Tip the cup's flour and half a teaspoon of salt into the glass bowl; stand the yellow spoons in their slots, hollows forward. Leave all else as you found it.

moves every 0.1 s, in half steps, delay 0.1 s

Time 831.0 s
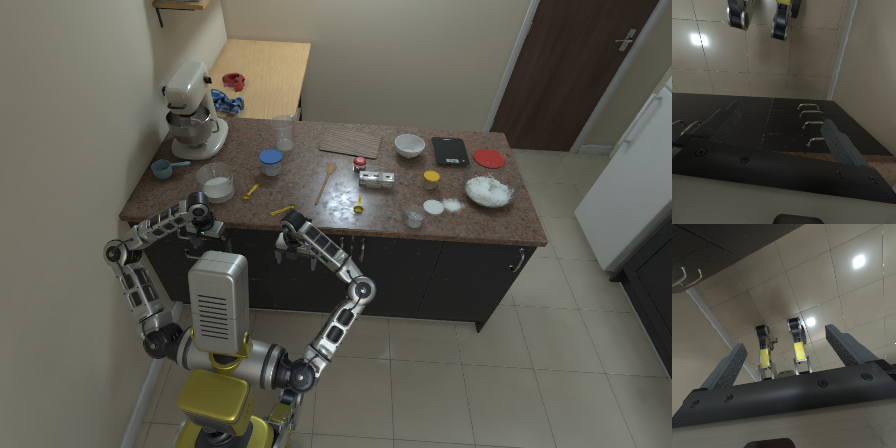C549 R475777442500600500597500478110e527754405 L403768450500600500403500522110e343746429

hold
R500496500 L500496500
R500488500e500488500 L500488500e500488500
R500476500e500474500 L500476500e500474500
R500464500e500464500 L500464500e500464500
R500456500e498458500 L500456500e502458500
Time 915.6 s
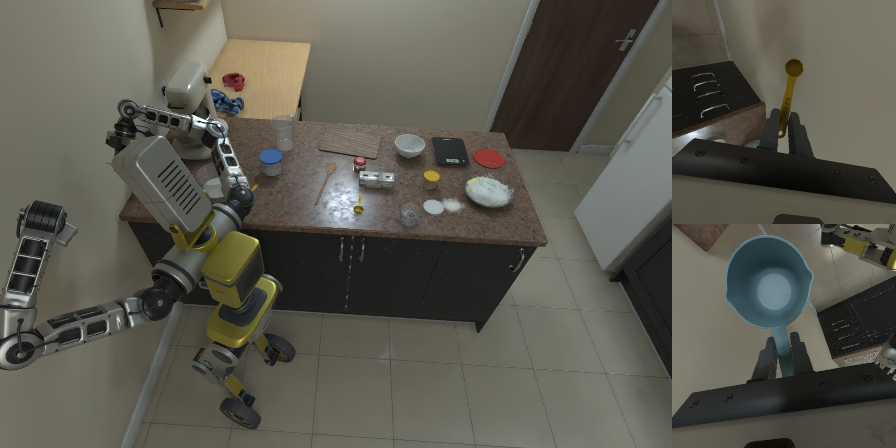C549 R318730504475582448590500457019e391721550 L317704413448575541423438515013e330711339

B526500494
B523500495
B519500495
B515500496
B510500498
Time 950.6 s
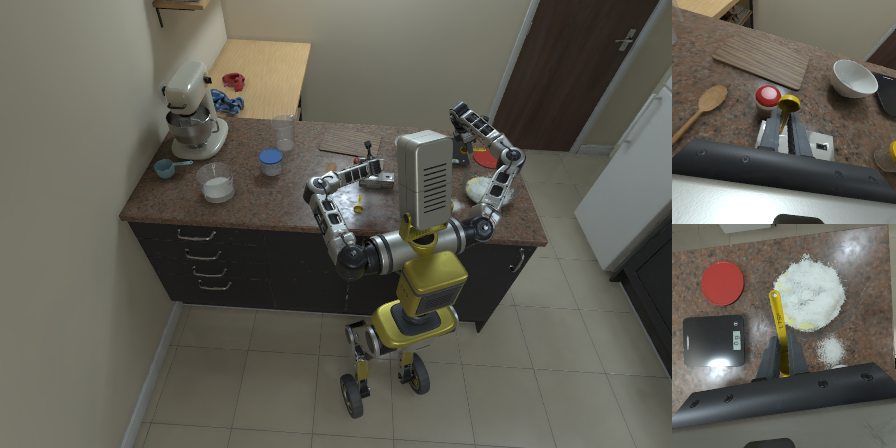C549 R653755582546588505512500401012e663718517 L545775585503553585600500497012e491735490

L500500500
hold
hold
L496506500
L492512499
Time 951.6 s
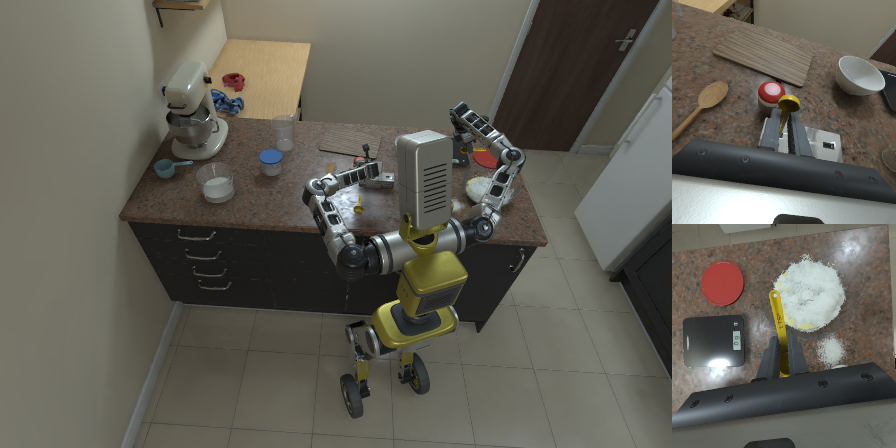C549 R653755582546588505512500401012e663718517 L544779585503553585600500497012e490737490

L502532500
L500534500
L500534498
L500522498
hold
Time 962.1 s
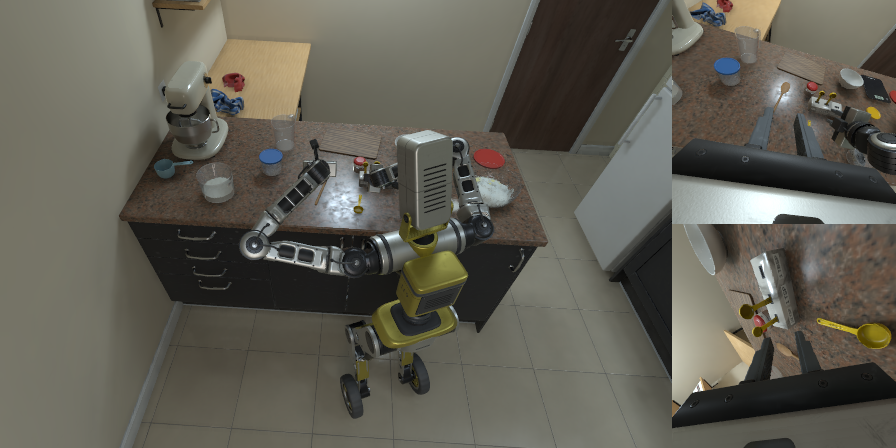C549 R546777556497568573498573432031e614715526 L494727518503553585600500497030e448725422

R484518478491458451497
R484518478491458453500
R484518478491456453500
R484518478489456455500
R484518478489454455500
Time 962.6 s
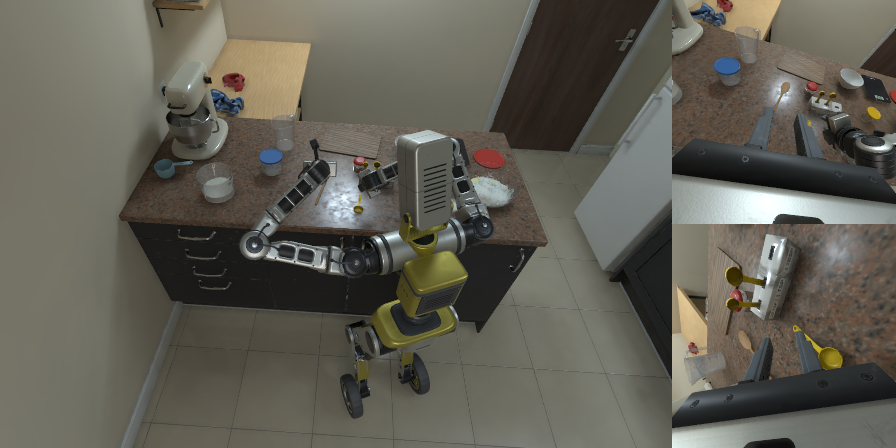C549 R542782550502574567555555437033e606714524 L494727518503553585600500497030e448725422

R484518478488454457500
R486518478488454459500
R486516480488456461500
R488514483490462465500
R490512485491468473500
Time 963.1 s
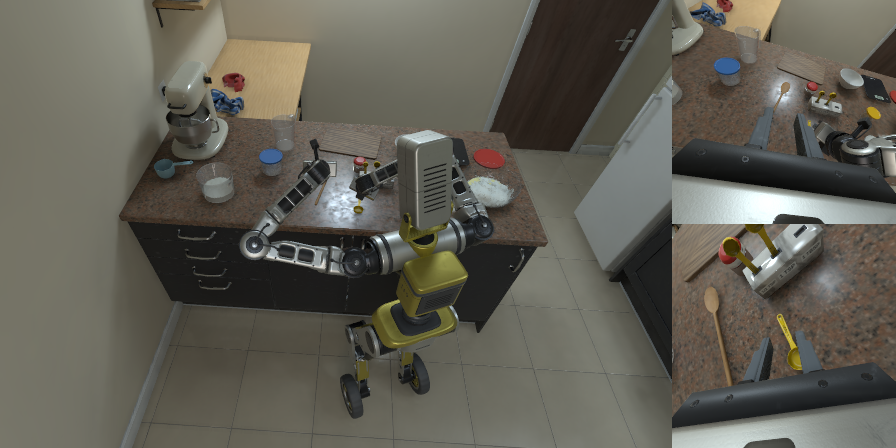C549 R538787545506579561589523461033e600715522 L494727518503553585600500497030e448725423

R493508487492476481500
R497504494495486487500
R498502496497492492500
R498502498498494496500
R498502498498496498500
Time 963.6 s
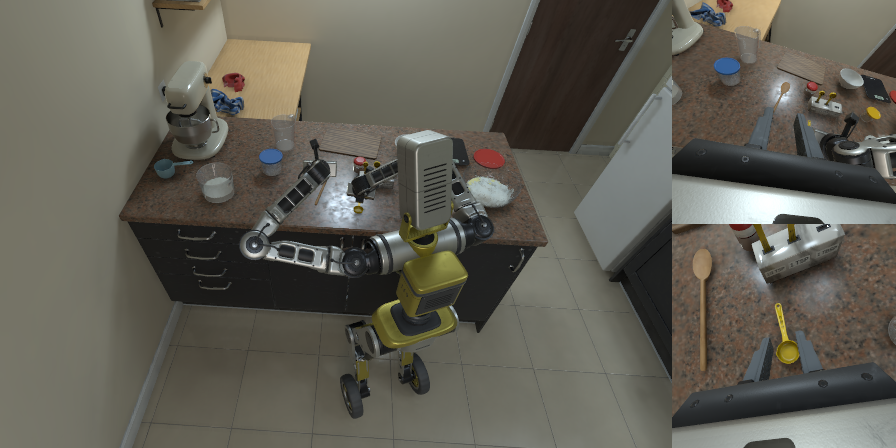C549 R536789542509582557598502482033e597716521 L494727518503553585600500497030e448725422

hold
hold
R499524510502498500500
R500546520
R500556524500496500500
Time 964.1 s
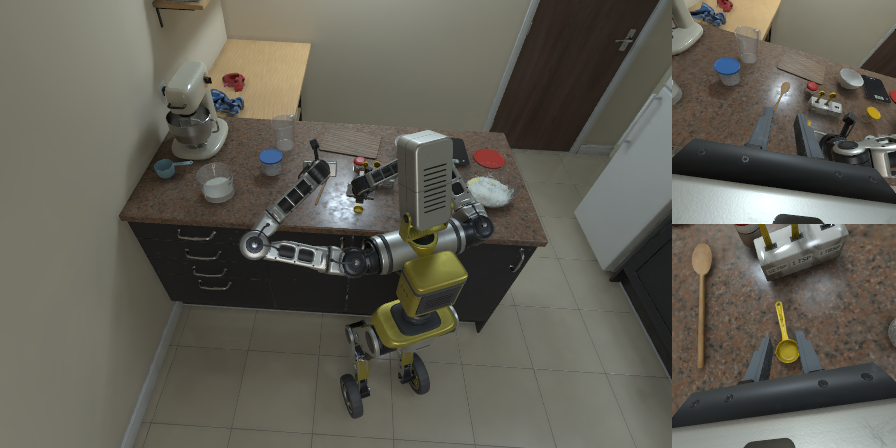C549 R536791542508582557599500485033e596717522 L494727518503553585600500497030e448725422

R500550522e493524505
R500542516500498500500
R501532512
R501526510
R503524508
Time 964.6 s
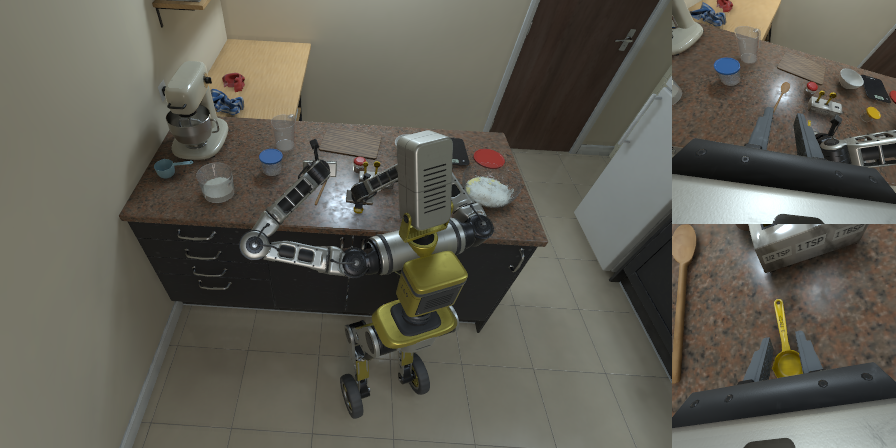C549 R535803547507582557599500487033e594724523 L494727518503553585600500497030e448725423

R502516504
hold
hold
R500500500500500500467
hold
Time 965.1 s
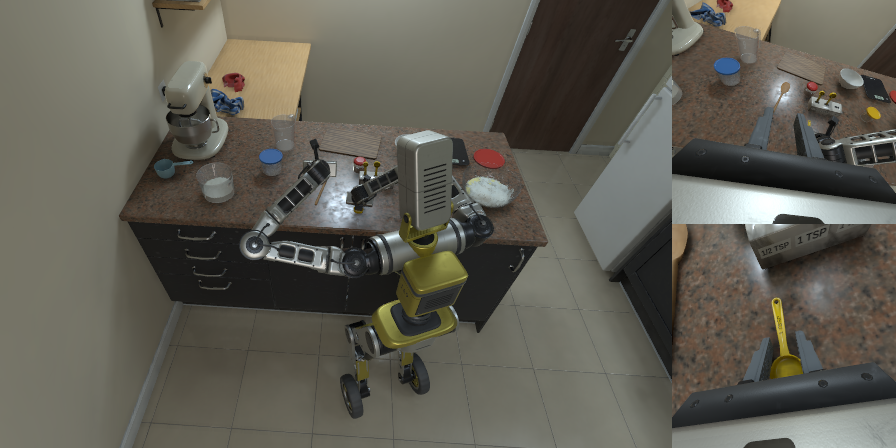C549 R536807548507582557599500487033e594726524 L494727518503553585600500497030e448725423

hold
hold
R500496500
R500478500
R500458500
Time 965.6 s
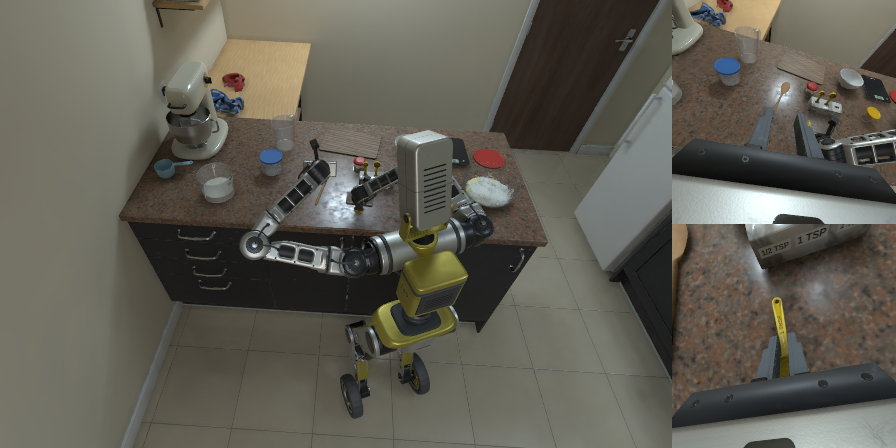C549 R536807548507582557599500487012e594726524 L494727518503553585600500497030e448725423

R500442500
R500438500
R500444500
R500454500
R500474500
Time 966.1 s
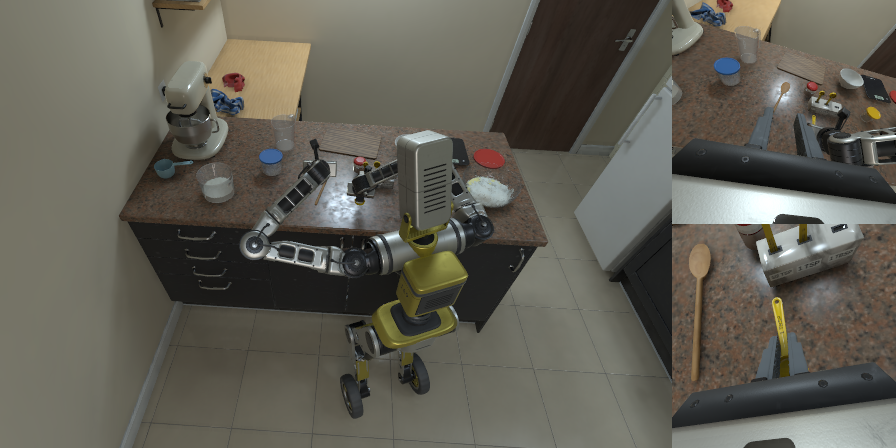C549 R536793548507582557599500487012e598718523 L494727518503553585600500497030e448725423

hold
hold
R505496507503512508500
R511490513504526519500
R516486518507538527500
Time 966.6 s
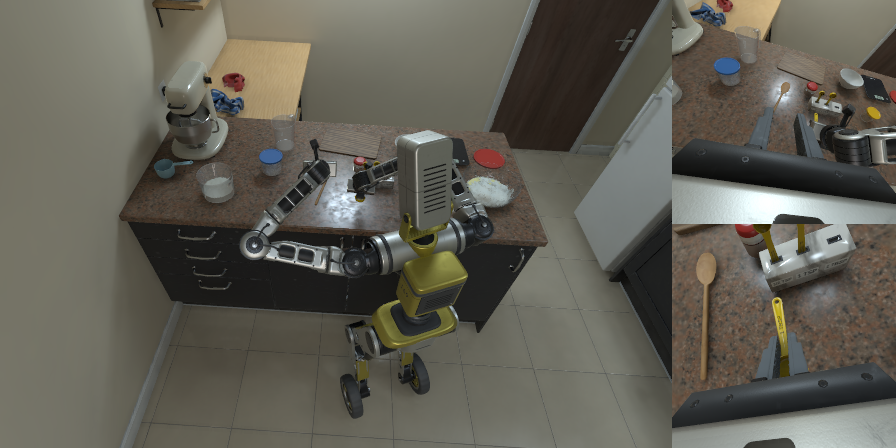C549 R536789549507582557599503484012e599716522 L494727518503553585600500497030e448725423

R518486520509544533500
R520484522508548537500
R520482522508550539500
R522482522510552539500
R522482524510552539500
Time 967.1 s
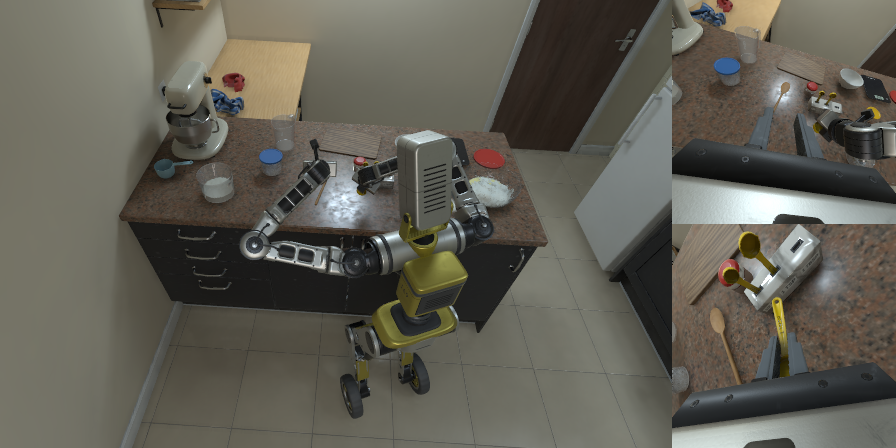C549 R541785554506580560579533448012e605716524 L494727518503553585600500497030e448725423

R524482525510550541500
R524482525510550541500
R524482523510550541500e526494503
R524482523510550541500e524494502
R524482523510548541500
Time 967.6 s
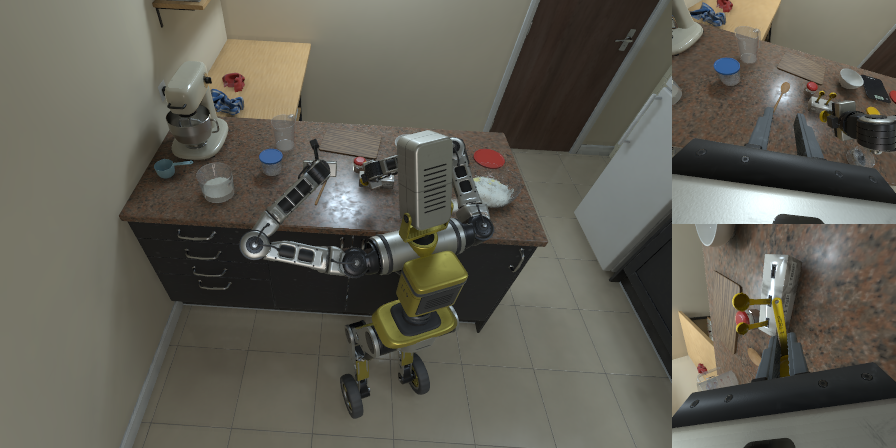C549 R547780561506576564529560426012e612715526 L494727518503553585600500497030e448725423

R524482523508548543500
R524484521507548545500
R524484521510548543500
R526482523510548543500
R526482523509548545500
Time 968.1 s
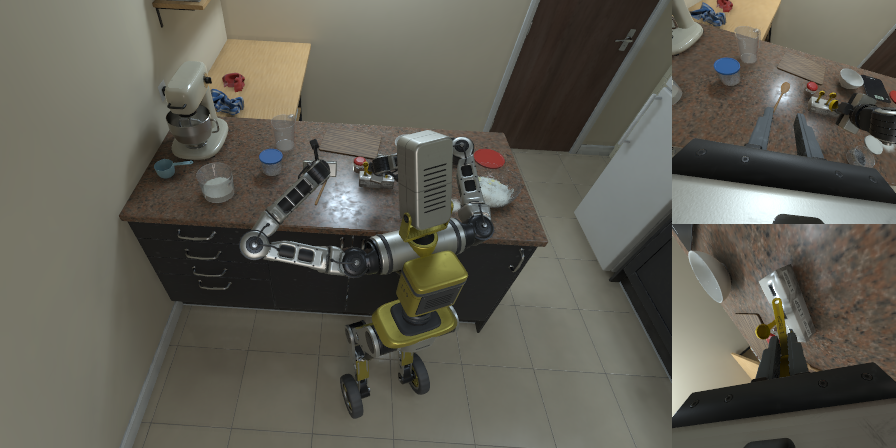C549 R554775566506573568469566431012e620715527 L494727518503553585600500497030e448725422

R526482521509546545500
R526484521509546545500
R526482521509546547500
R526482521509546547500e528506501
R526482519509544547500e526504499
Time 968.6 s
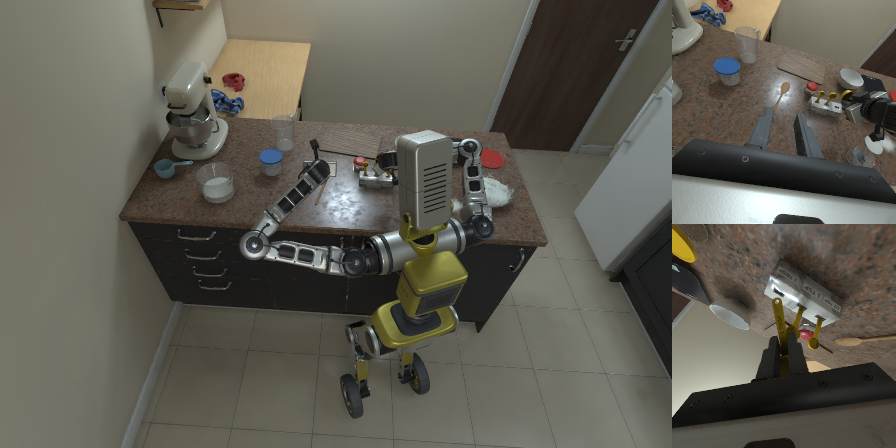C549 R561770572505570571420546461012e628718528 L494727518503553585600500497030e448725422

R524482519507544545500e528504499
R524486519508540543500
R522494518506536539500
R518514524505526529500
R511530529504518519500
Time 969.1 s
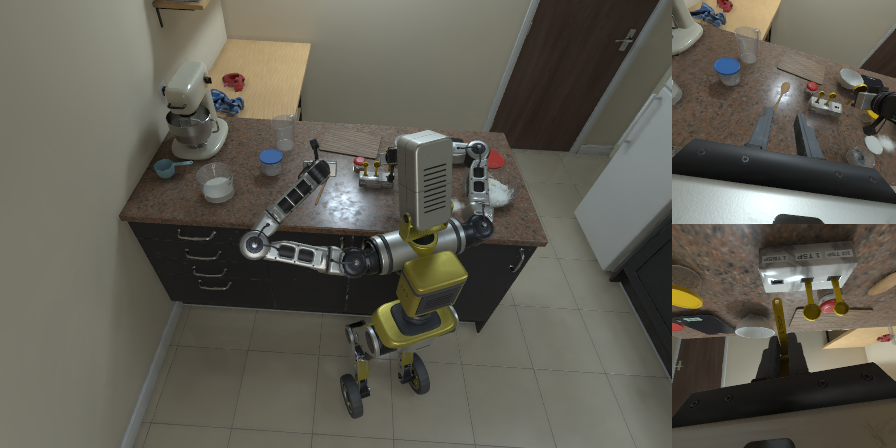C549 R567767577505567574400509499012e635720528 L494727518503553585600500497030e448725422

R507540529503508510500
R504538523502502504500
R502528516
R499518508
hold
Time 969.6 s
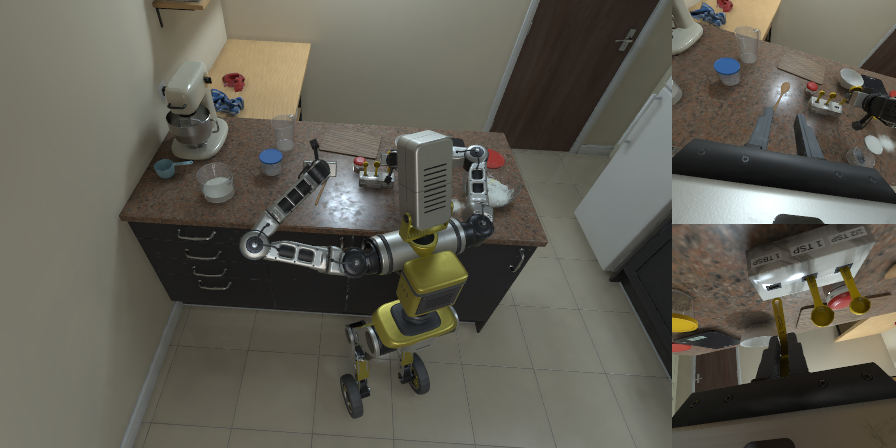C549 R569775584505566575400500507012e636726530 L494727518503553585600500497030e448725422

R500502500
hold
hold
R500506500
R502512498498498500500
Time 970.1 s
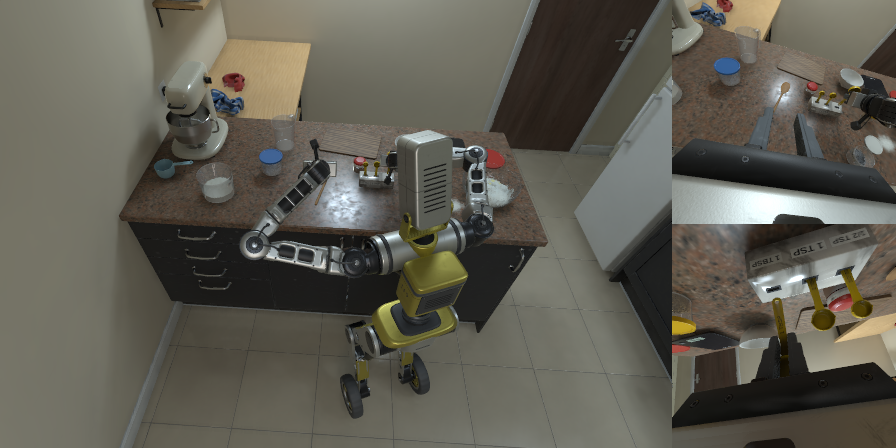C549 R569776584505566575400500507012e636727530 L494727518503553585600500497030e448725422

R500518498
R500518500
R500518500
R500518500
R500524500
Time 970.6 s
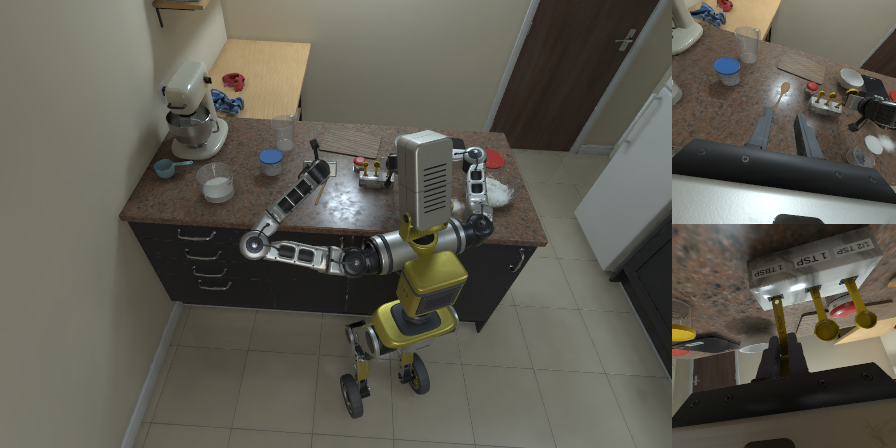C549 R569781584505567575400500506012e636729530 L494727518503553585600500497030e448725422

R500530500
R500534500
R500534498e498508502
R500522498
R500506500
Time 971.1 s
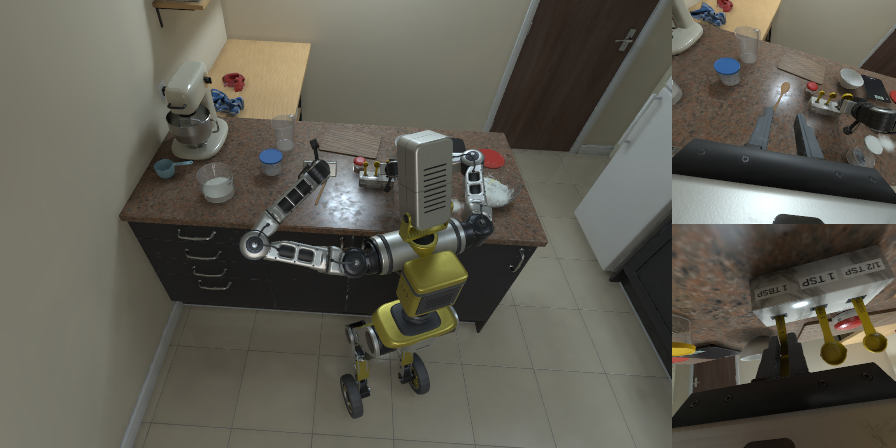C549 R570789584505567574400500506012e635732531 L494727518503553585600500497030e448725422

hold
hold
hold
R500500500500500500518
hold
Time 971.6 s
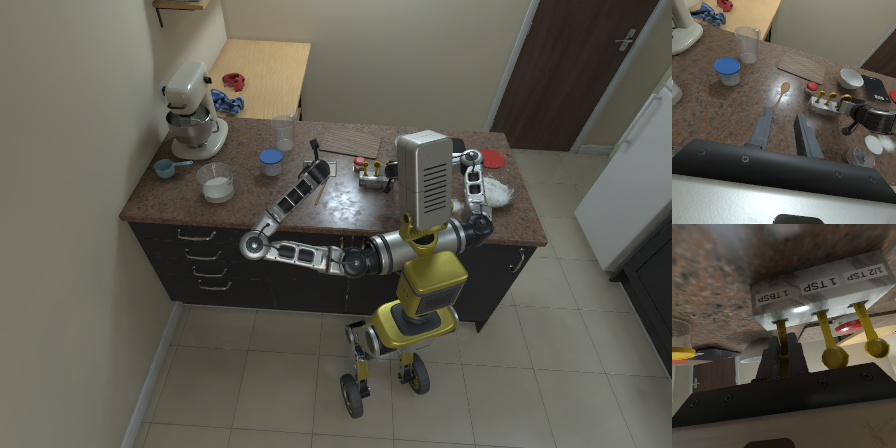C549 R569789584505567574400500506012e635732531 L494727518503553585600500497030e448725422

hold
hold
R500498496
R498478478
R498454458500500502510
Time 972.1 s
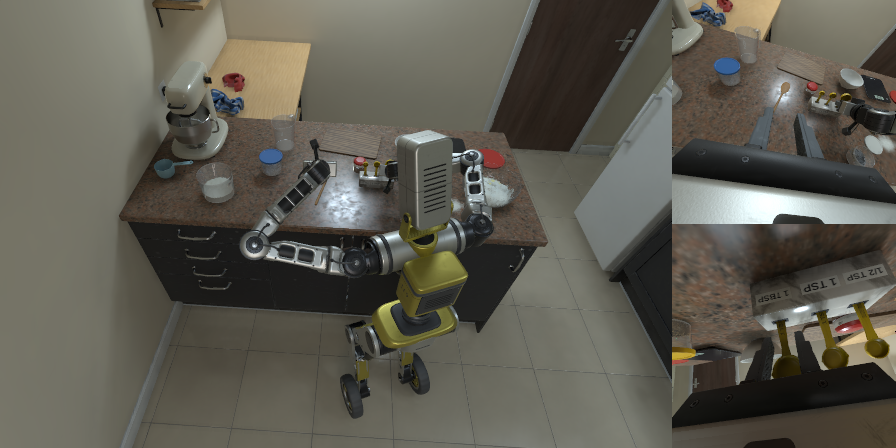C549 R569789584505567574400500506030e635732531 L494727518503553585600500497030e448725422

R498428445
R496408445500500500524
R495390449e504440482
R497384455e502436478
R497386455
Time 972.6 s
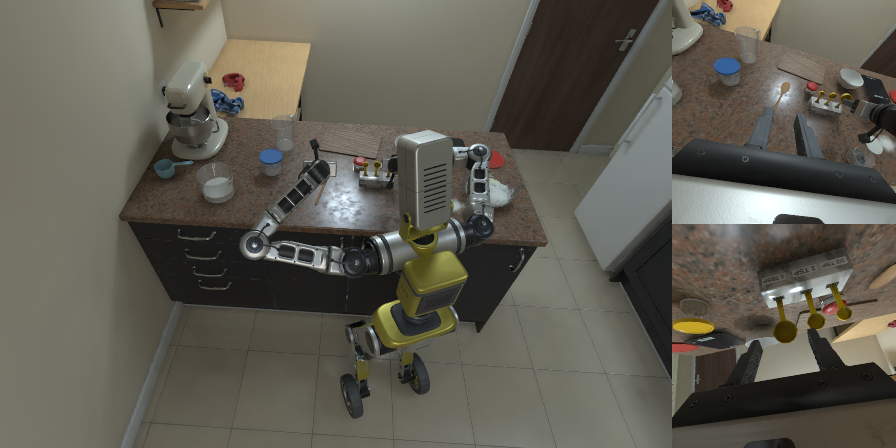C549 R569769571504566575400499506064e638722528 L494727519503553585600500497030e448725422

R497398455
R498418464
R499440474500500500505
R499466486
hold
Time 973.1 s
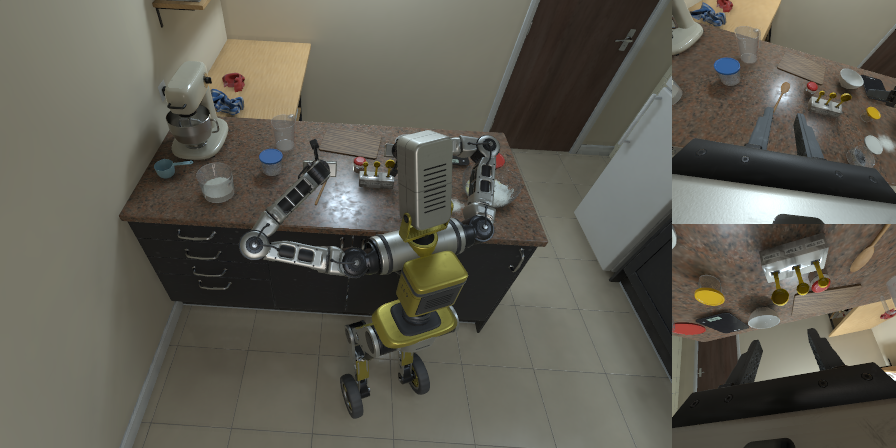C549 R568744560504567575400499506064e638710523 L494727518503553585600500497030e448725422

R498498500500500500497
hold
R500500500
hold
hold
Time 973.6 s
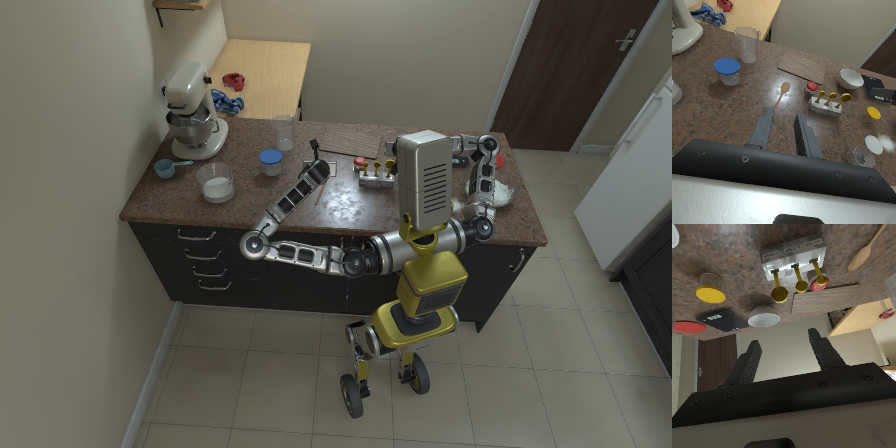C549 R568743560504567575400499506066e638709523 L494727518503553585600500497030e448725422

hold
hold
hold
hold
hold
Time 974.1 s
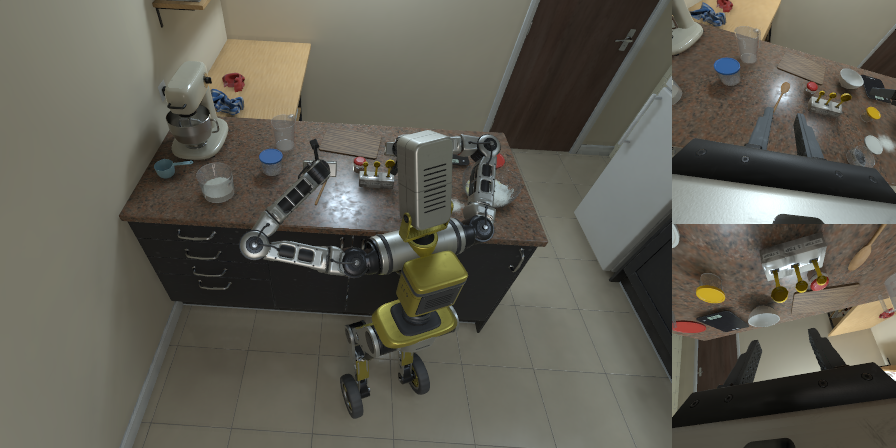C549 R568743560504567575400499506066e638709523 L494727518503553585600500497030e448725422

hold
hold
hold
hold
hold
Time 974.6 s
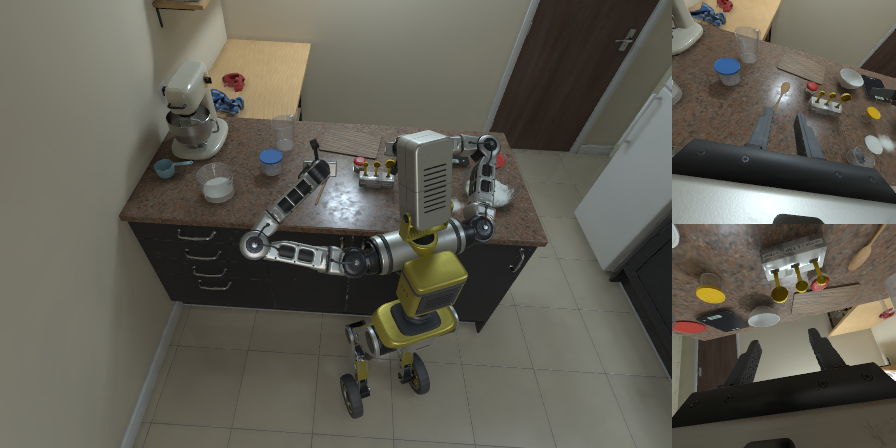C549 R568743560504567575400499506066e638709523 L494727518503553585600500497030e448725422

hold
hold
hold
hold
hold
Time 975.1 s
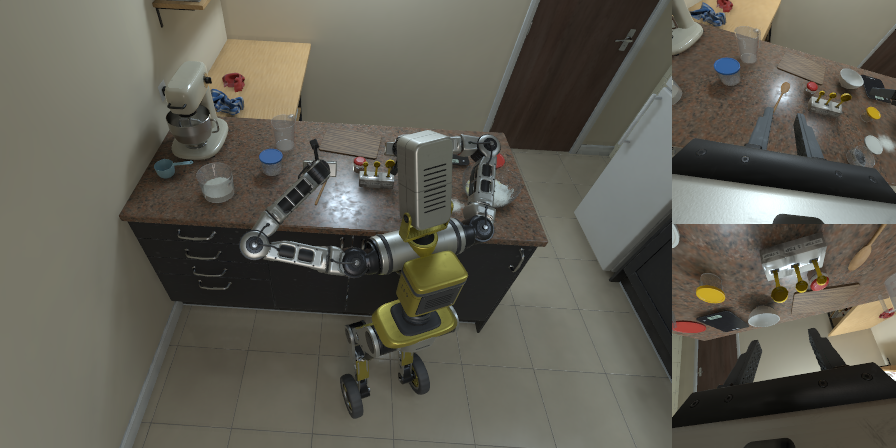C549 R568743560504567575400499506066e638709523 L494727518503553585600500497030e448725422

done
